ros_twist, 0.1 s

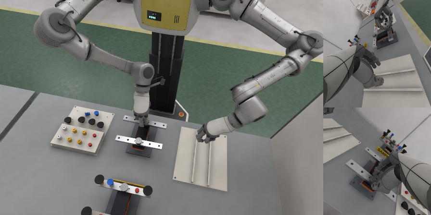R 496 3 103, -1 1 -100, 99 12 -1, 21, tips 15 31 134, 26 67 135, 7 69 135, -11 47 60. L 540 296 135, 0 0 -100, -37 93 0, 40, tips 14 -23 134, 26 -79 135, 7 -79 135, -11 -43 71. Base. Camera 968 137 860, -59 -8 -80, -20 98 5

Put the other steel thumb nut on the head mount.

right_twist: {linear: {x: 0.003, y: -0.003, z: 0.001}, angular: {x: -0.03, y: -0.01, z: -1.85}}
right_gripper: {position: 0.006}
right_thumb: {thumb_x: 0.000, thumb_y: 0.000, thumb_z: 0.000}
right_index: {index_x: 0.000, index_y: 0.000, index_z: 0.000}
right_middle: {middle_x: 0.000, middle_y: 0.000, middle_z: 0.000}
right_ring: {ring_x: 0.000, ring_y: 0.000, ring_z: 0.000}
left_twist: {linear: {x: 0.000, y: 0.000, z: 0.000}, angular: {x: 0.00, y: 0.00, z: 0.00}}
left_gripper: {position: 0.040}
left_thumb: {thumb_x: 0.000, thumb_y: 0.000, thumb_z: 0.000}
left_index: {index_x: 0.000, index_y: 0.000, index_z: 0.000}
left_middle: {middle_x: 0.000, middle_y: 0.000, middle_z: 0.000}
left_ring: {ring_x: 0.000, ring_y: 0.000, ring_z: 0.000}
cmd_vel: {linear: {x: 0.000, y: 0.000}, angular: {z: 0.00}}
